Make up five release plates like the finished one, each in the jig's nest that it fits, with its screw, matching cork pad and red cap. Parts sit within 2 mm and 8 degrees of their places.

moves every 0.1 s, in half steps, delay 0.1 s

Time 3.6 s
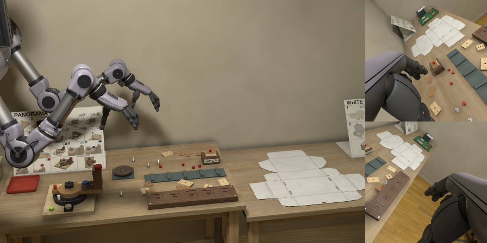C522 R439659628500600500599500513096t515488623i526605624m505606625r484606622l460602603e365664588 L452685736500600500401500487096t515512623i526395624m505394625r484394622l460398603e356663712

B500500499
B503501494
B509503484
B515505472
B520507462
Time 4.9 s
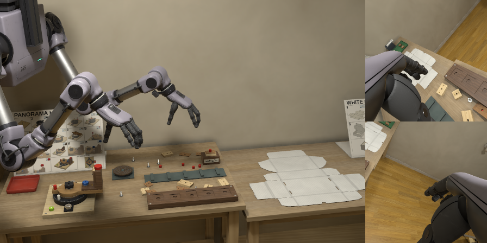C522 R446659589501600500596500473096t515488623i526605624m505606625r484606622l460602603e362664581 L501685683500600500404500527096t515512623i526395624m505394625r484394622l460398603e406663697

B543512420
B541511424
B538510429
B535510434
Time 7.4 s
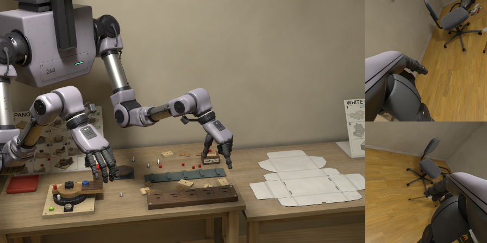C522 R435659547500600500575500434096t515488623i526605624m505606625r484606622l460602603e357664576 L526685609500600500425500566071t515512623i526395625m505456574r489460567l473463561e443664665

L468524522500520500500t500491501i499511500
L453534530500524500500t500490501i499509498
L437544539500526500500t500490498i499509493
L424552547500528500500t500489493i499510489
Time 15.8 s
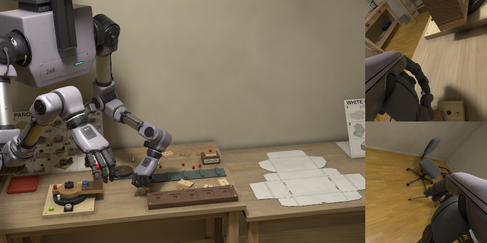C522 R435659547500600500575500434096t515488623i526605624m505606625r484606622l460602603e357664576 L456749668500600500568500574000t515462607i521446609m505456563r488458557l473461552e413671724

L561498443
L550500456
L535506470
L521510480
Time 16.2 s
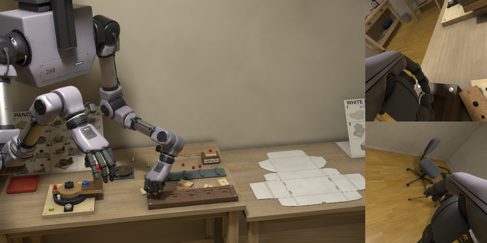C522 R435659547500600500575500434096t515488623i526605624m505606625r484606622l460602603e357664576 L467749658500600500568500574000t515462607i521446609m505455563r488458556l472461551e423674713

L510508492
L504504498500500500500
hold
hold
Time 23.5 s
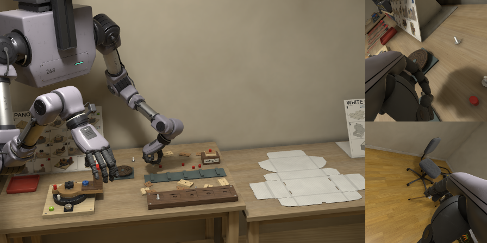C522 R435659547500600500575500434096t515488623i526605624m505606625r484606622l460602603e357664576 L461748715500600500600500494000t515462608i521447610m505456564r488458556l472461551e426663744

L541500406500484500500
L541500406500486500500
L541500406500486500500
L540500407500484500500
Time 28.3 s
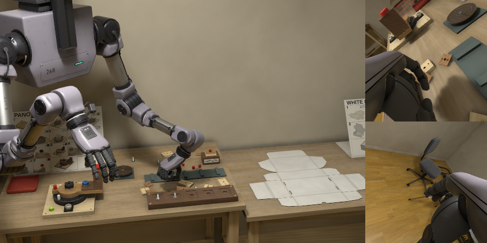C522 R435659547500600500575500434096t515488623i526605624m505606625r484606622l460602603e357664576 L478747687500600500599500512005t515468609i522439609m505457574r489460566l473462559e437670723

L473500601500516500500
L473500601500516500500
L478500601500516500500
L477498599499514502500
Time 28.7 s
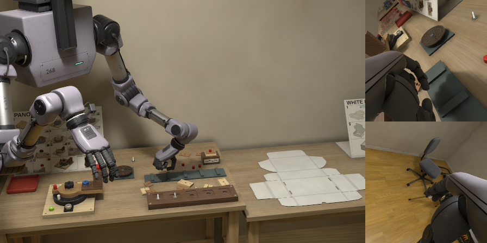C522 R435659547500600500575500434096t515488623i526605624m505606625r484606622l460602603e357664576 L473747708501600500600499501005t515468609i522439609m505457574r489460566l473462559e434664740

L475498602502516501500
L475500598500516500500
L476502593500516500500
L479508583500514500500
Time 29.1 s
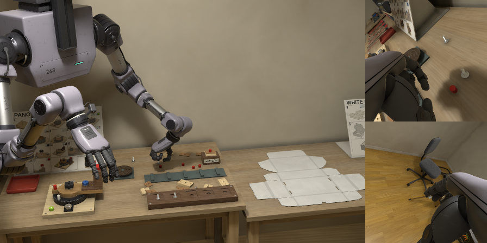C522 R435659547500600500575500434096t515488623i526605624m505606625r484606622l460602603e357664576 L468747729500600500599500489005t515468609i522439609m505457574r489460566l473462559e432654755

L485516563500514500500
L490520543500512500500
L493518526502508501500
L497510512500506500500
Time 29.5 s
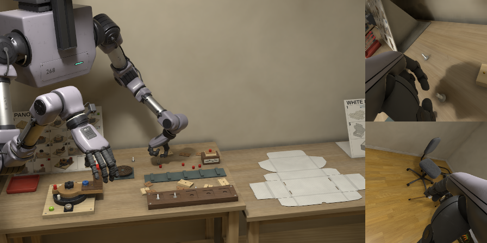C522 R435659547500600500575500434096t515488623i526605624m505606625r484606622l460602603e357664576 L465750742500600500598500480005t515468609i522439609m505457574r489460566l473462559e431653757

L499502502500502500500
hold
hold
L501512498
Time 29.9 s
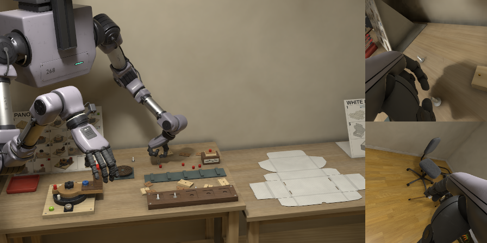C522 R435659547500600500575500434096t515488623i526605624m505606625r484606622l460602603e357664576 L464751743500600500598500478005t515468609i522439609m505457574r489460566l473462559e431653757

L500524500
L498528499
L500526500t500498500i500501501
L500518500t500495500i499504501
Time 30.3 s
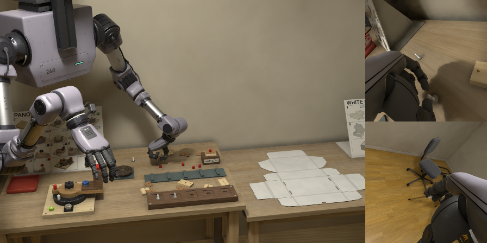C522 R435659547500600500575500434096t515488623i526605624m505606625r484606622l460602603e357664576 L464756743500600500598500478005t515468609i522439609m505457574r489460566l473462559e430657753

L500510500i499505500
Lt500496500i499506500
Lt500497500i499505500
Lt500497500i499505500
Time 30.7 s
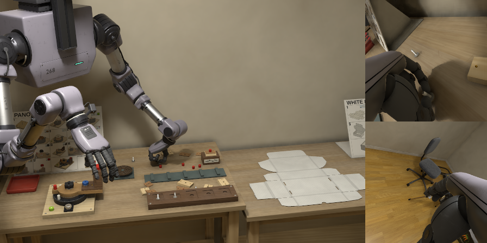C522 R435659547500600500575500434096t515488623i526605624m505606625r484606622l460602603e357664576 L465758743500600500598500478000t515463609i522445610m505457574r489460566l473462559e430657751

Lt501499498i500502498
Lt501497497i500503497m500500498r500500498l500500498
Lt502494496i500505495m500500497r500500497
L500494500t501494497i500505497m500500497r500500497l500500497
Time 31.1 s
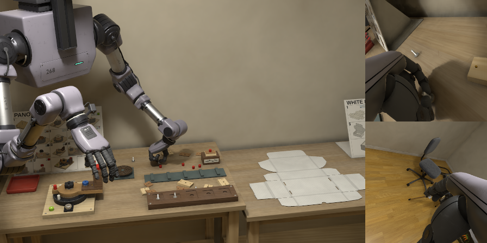C522 R435659547500600500575500434096t515488623i526605624m505606625r484606622l460602603e357664576 L465758743500600500598500478000t515462608i521447609m505457573r489460565l473462558e430657751

L501484498i500506497m500500497r500500497
L506470490500494500500m500500497r500500497l500500498
L513460475500488500500m500500497r500500497l500500498
L523462455500484500500m500500497r500500497l500500498
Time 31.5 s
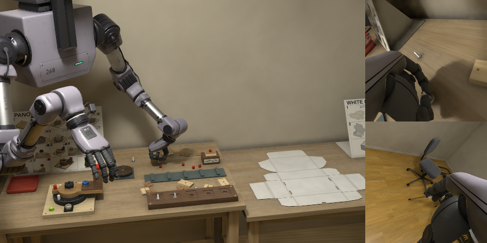C522 R435659547500600500575500434096t515488623i526605624m505606625r484606622l460602603e357664576 L465753741500600500598500481000t515462608i521447609m505456569r489460561l473462556e432654755

L530472436500480500500
L539486418500480500500m500500497r500499497l500499498
L546496409500480500500
L552502400499478502500
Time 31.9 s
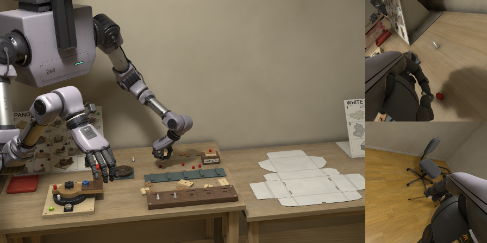C522 R435659547500600500575500434096t515488623i526605624m505606625r484606622l460602603e357664576 L472748727500600500600500495000t515462608i521447609m505456565r488459557l473461553e436658748

L552502400499478502500m500499498r500499499l500499498
L549500401500480500500
L545498403501480498500
L543498402499480497500
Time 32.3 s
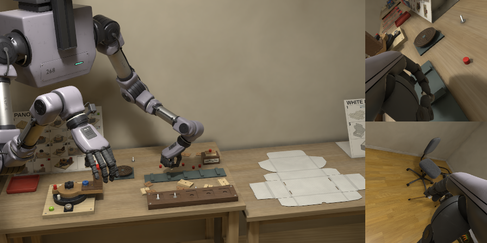C522 R435659547500600500575500434096t515488623i526605624m505606625r484606622l460602603e357664576 L483748706500600500599500510000t515462608i521447609m505455563r488458556l472460551e443666731

L546500399498480499500
L546502399500480500500
L545500403500480500500
L544500405500478500500
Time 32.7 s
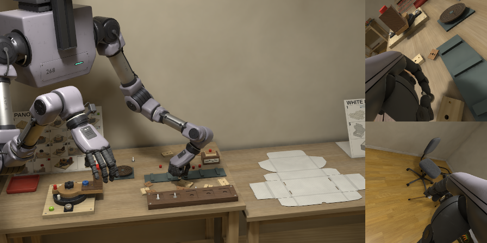C522 R435659547500600500575500434096t515488623i526605624m505606625r484606622l460602603e357664576 L492748685500600500597500525000t515462608i521447609m505455563r488458556l472460551e451668713

L544500410500480500500
L539498418499480497500
L529498438499482497500
L517506461500484500500
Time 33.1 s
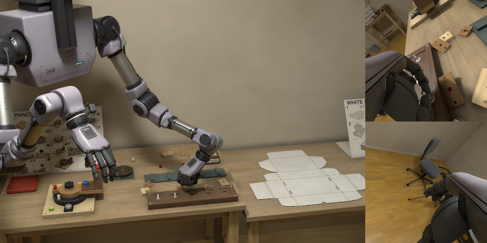C522 R435659547500600500575500434096t515488623i526605624m505606625r484606622l460602603e357664576 L501748666500600500592500539000t515462608i521447609m505455563r488458556l472460551e458666698

L511510474500488500500
L504508486
L500504496
hold
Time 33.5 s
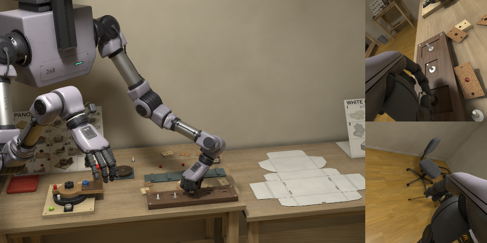C522 R435659547500600500575500434096t515488623i526605624m505606625r484606622l460602603e357664576 L503750662500600500589500546000t515462608i521447609m505455563r488458556l472460551e460665694

hold
L502506501
L502512501500498500500
L501512498
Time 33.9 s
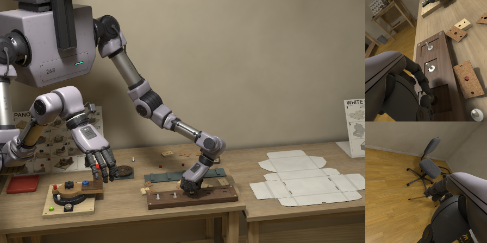C522 R435659547500600500575500434096t515488623i526605624m505606625r484606622l460602603e357664576 L503751662500600500589500546000t515462608i521447609m505455563r488458556l472460551e461664694

L499510497
L498508499
L497506498
L498504499
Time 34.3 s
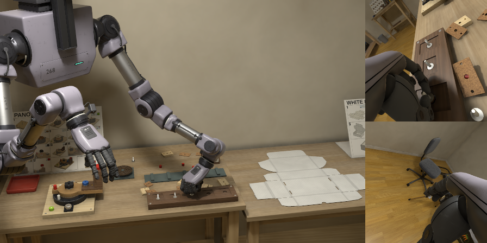C522 R435659547500600500575500434096t515488623i526605624m505606625r484606622l460602603e357664576 L503753661500600500589500546000t515462608i521447609m505455563r488458556l472460551e462664692

L502506501t501496499i499504498r500499500
L502504501t501499499i500502499
L502498501t500501500i500499500r500501500
L500494500r500501500
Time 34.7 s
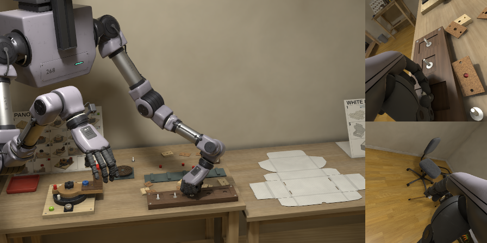C522 R435659547500600500575500434096t515488623i526605624m505606625r484606622l460602603e357664576 L503753661500600500589500546000t515463608i521447609m505455563r488458556l472460551e462663692

L499494502t500501500i500499500
L500496500t500501500i500499500
L500498500t500503500i500497500
Lt500504500i500496500
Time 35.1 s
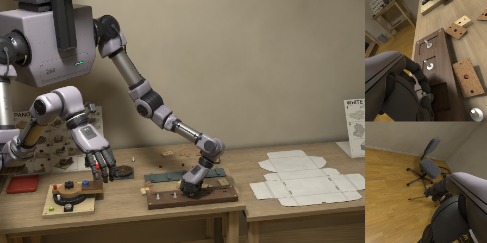C522 R435659547500600500575500434096t515488623i526605624m505606625r484606622l460602603e357664576 L503752662500600500589500546000t515465608i522445610m505455563r488458556l472460551e462664693

Lt500503500i500496500m500501503r500501502l500501502
Lt500501500i500497500m500500506r500501505l500501504
L500498500t501500500m500501507r500501505l501502505
L500490500m500500506r500501506l500501505
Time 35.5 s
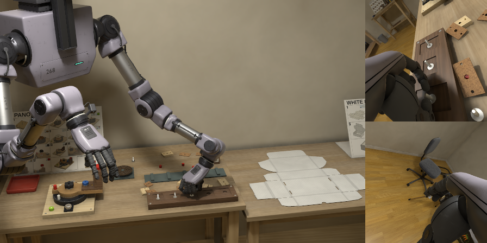C522 R435659547500600500575500434096t515488623i526605624m505606625r484606622l460602603e357664576 L503752661500600500589500546004t515467608i522440610m505456569r489459560l473462555e462664693

L500480500m500500505r500501505l500501504
L500474500r500500504l500500503
L500474500500498500500i500499500m500500502
L495484509500482500500
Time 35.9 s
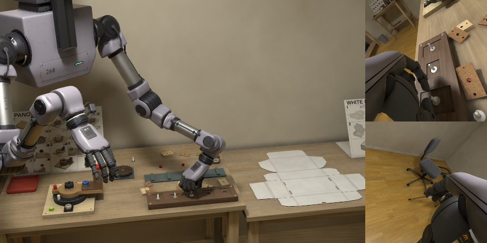C522 R435659547500600500575500434096t515488623i526605624m505606625r484606622l460602603e357664576 L503747661500600500588500547004t516467608i522440610m505456574r489460566l473462559e459665696

L489496514500462500500
L481502528500446500500
L472502534498438499500
L465502546497436501500
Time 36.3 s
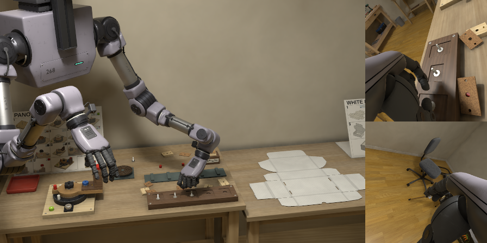C522 R435659547500600500575500434096t515488623i526605624m505606625r484606622l460602603e357664575 L499747667501600501566499575004t516467608i522439610m505456574r489460566l473462559e450668714

L461502551497434501500
L460500553500432500500
L459500552498434499500
L458500554498434499500
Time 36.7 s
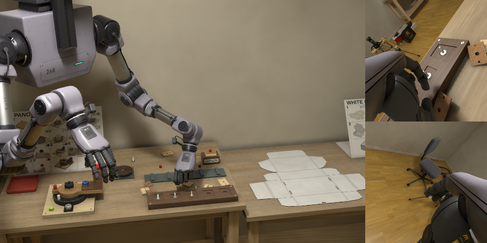C522 R435659547500600500575500434096t515488623i526605624m505606625r484606622l460602603e357664575 L491747677500600501524499597004t516467608i522439610m505456574r489460566l473462559e436665737

L457500558498434499500
L456498557498434499500
L456498557498432499500
L457500555498432499500
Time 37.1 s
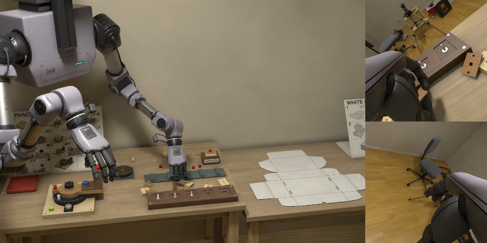C522 R435659547500600500575500434096t515488623i526605624m505606625r484606622l460602603e357664575 L482746689500600500476500597004t516467608i522439610m505456574r489460566l473462559e421657753

L459504555500434500500
L460504553501434498500
L459502555501434498500
L460502550501438498500
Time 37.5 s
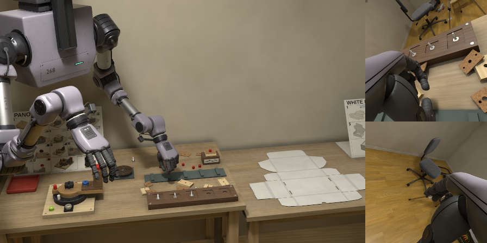C522 R435659547500600500575500434096t515488623i526605624m505606625r484606622l460602603e357664576 L473746701499600500433499574004t516467608i522439610m505456574r489460566l473462559e403652756

L465502546501446498500
L465502542501448498500
L467504538501452498500
L469504535501454498500
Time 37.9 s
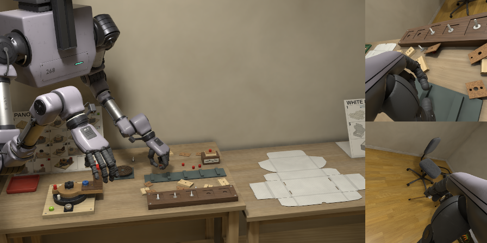C522 R435659547500600500575500434096t515488623i526605624m505606625r484606622l460602603e357664576 L466746710499600500410500544004t516467608i522439610m505456574r489460566l473462559e392648756

L468502541501450498500
L464502548500442500500
L461502549498438499500
L459502552498434499500
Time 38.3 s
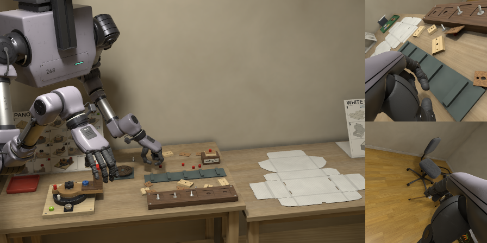C522 R435659547500600500575500434096t515488623i526605624m505606625r484606622l460602603e357664576 L458747719500600500400500505004t516467608i522439610m505456574r489460566l473462559e386644756

L457502555500432500500
L458502554500434500500
L459502552500434500500
L458500554502434501500
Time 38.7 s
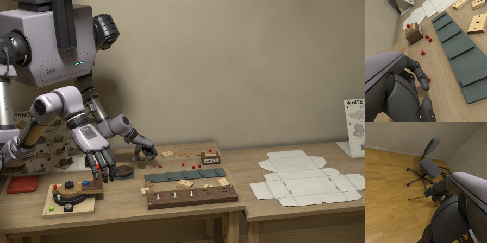C522 R435659547500600500575500434096t515488623i526605624m505606625r484606622l460602603e357664576 L449747731500600499410500457004t516467608i522439610m505456574r489460566l473462559e378642753

L459500555502434501500
L459500555502432501500
L459500552500434500500
L458498549500434500500
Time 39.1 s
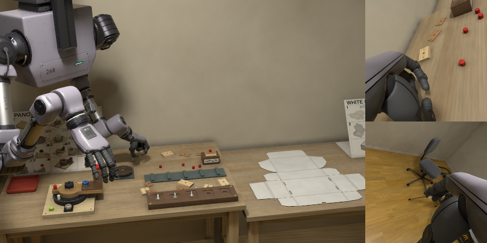C522 R435659547500600500575500434096t515488623i526605624m505606625r484606622l460602603e357664576 L441747742501600499440500420004t516467608i522439610m505456574r489460566l473462559e375641751

L462504547502434501500
L470512538501436503500
L480520525501444503500
L488520516502454501500
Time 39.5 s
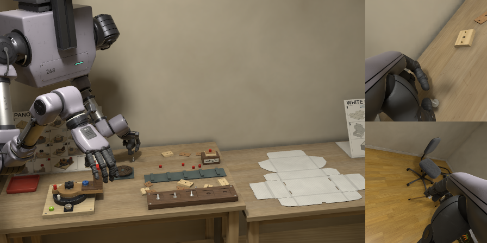C522 R435659547500600500575500434096t515488623i526605624m505606625r484606622l460602603e357664576 L434749751500600500482500402004t516467608i522439610m505456574r489460566l473462559e377643751

L493516507500470500500
L498508503499486502500
hold
hold
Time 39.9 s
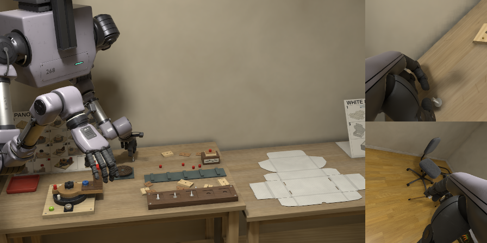C522 R435659547500600500575500434096t515488623i526605624m505606625r484606622l460602603e357664576 L433751752500600500496500400004t516467608i522439610m505456574r489460566l473462559e379645751

hold
L498514499
L498526499
L499530497
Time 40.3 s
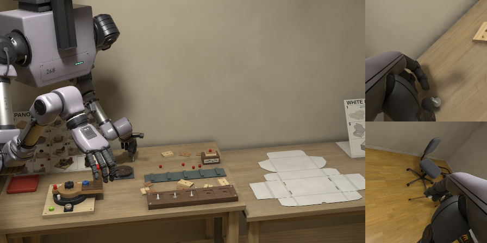C522 R435659547500600500575500434096t515488623i526605624m505606625r484606622l460602603e357664576 L433753752500600500496500400004t516467608i522439610m505456574r489460566l473462559e380647749

L501524498t500499501i500502500
L502518501t500495501i500505500
L502512501
Lt500496500i500505500
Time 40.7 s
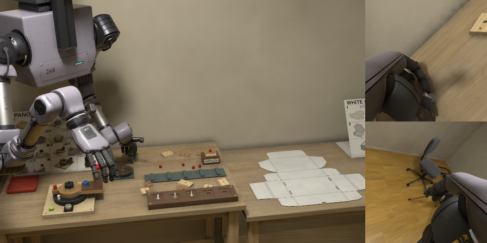C522 R435659547500600500575500434096t515488623i526605624m505606625r484606622l460602603e357664576 L433758752500600500496500400000t516464609i522443610m505456574r489460566l473462559e381649747

Lt500497500i500505500
Lt500497500i500505500
Lt500499498i500501498
Lt501497497i500503497m500500498r500500498l500500499
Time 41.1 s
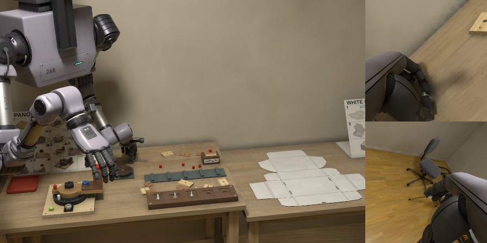C522 R435659547500600500575500434096t515488623i526605624m505606625r484606622l460602603e357664576 L433758752500600500496500400000t515462609i521446610m505456574r489460566l473462559e381649747

Lt501494496i499505496m500500497r500500497l500500497
L500494500m500500497r500500497
L500484500m500500497r500500497l500500498
L509470494500502500500m500500497r500500497l500500498
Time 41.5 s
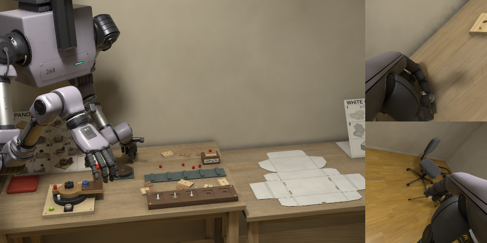C522 R435659547500600500575500434096t515488623i526605624m505606625r484606622l460602603e357664576 L433756752500600500496500400000t515462608i521447609m505456570r489460562l473462556e381648748

L520460482500504500500i500506497m500500497r500500497l500500498
L535462465500506500500m500500497r500499497l500500498
L548474452500508500500
L563484435500508500500m500500497r500499497l500499498
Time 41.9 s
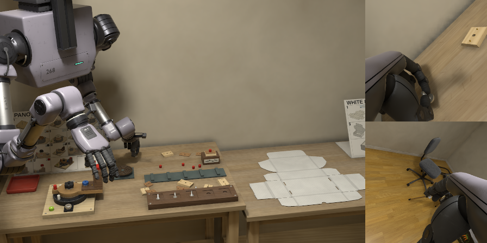C522 R435659547500600500575500434096t515488623i526605624m505606625r484606622l460602603e357664576 L440749745500600500491500400000t515462608i521447609m505456567r488459558l473462554e381649748

L570490428500508500500
L576496422500508500500
L578500423500508500500t502494498m500499498r500499499l500499499
L579502424500508500500
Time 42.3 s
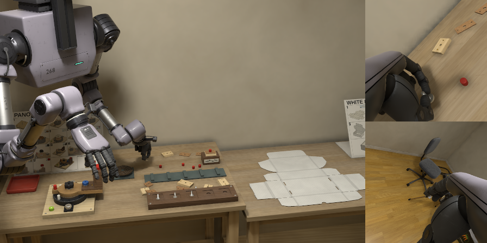C522 R435659547500600500575500434096t515488623i526605624m505606625r484606622l460602603e357664576 L455747730500600500486500401000t515462608i521447609m505456564r488458556l473461552e389659738

L581502425500508500500
L578502426501508498500r500499500l500499499
L577504425501508498500
L576504422500508500500
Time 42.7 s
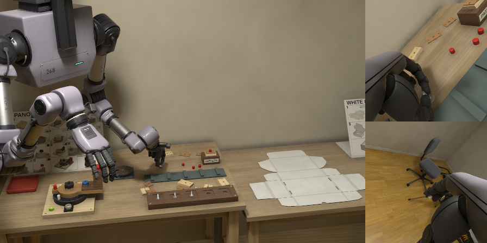C522 R435659547500600500575500434096t515488623i526605624m505606625r484606622l460602603e357664576 L472748714500600500480500402000t515461608i521447609m505455563r488457556l472460551e400669725

L577502420500508500500
L576498422500508500500
L577494425498508499500
L577496425498506499500
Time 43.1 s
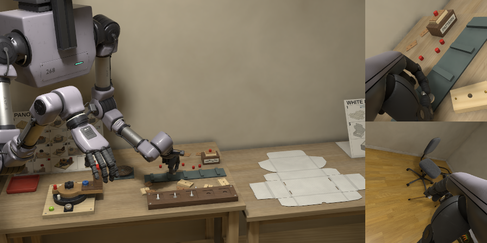C522 R435659547500600500575500434096t515488623i526605624m505606625r484606622l460602603e357664576 L488748697500600500474500403000t515461608i521447609m505455563r488457556l472460551e414674711

L575500424500506500500
L572502425500508500500
L575502424500508500500
L574502426500508500500
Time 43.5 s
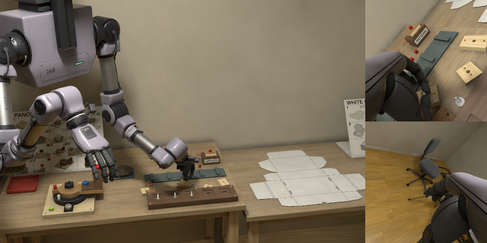C522 R435659547500600500575500434096t515488623i526605624m505606625r484606622l460602603e357664576 L504748681500600500469500405000t515461608i521447609m505455563r488457556l472460551e429674695

L572498429498508499500
L562498442498508499500
L549500455500508500500
L534506467500506500500
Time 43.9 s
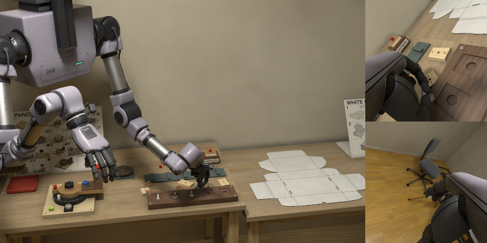C522 R435659547500600500575500434096t515488623i526605624m505606625r484606622l460602603e357664576 L517748669500600500464500407000t515461608i521447609m505455563r488457556l472460551e442670683

L521512478498504499500
L508510491
hold
hold
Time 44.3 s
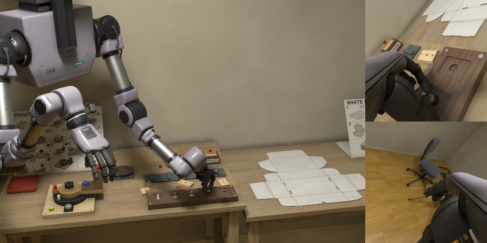C522 R435659547500600500575500434096t515488623i526605624m505606625r484606622l460602603e357664576 L520750666500600500462500407000t515461608i521447609m505455563r488457556l472460551e445668679

L501506498
L501512498500502500500
L501512498
L500510500
L502508501
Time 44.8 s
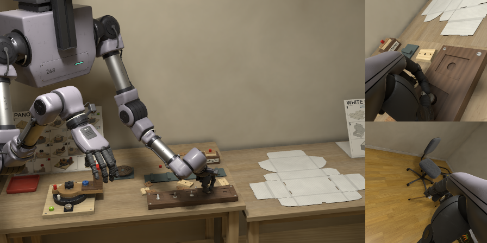C522 R435659547500600500575500434096t515488623i526605624m505606625r484606622l460602603e357664576 L520752665500600500461500408000t515461608i521447609m505455563r488457556l472460551e447668678

L501506503
L499506502
L498506499t501496498i500505497
Lt500499499i500502499
